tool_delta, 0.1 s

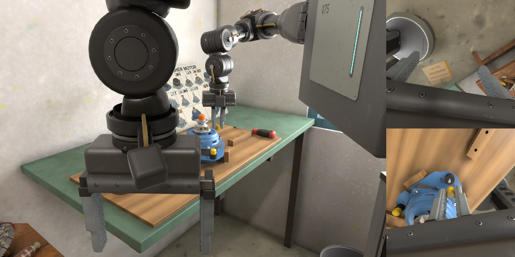R 85 318 981, -1 100 0, 100 1 5, 17. L -49 225 272, 0 100 0, -100 0 4, 110. Base. Camera 430, 0 32 95, 100 1 0

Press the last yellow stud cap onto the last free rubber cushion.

R500500505500500500483 L500500500 B500500500
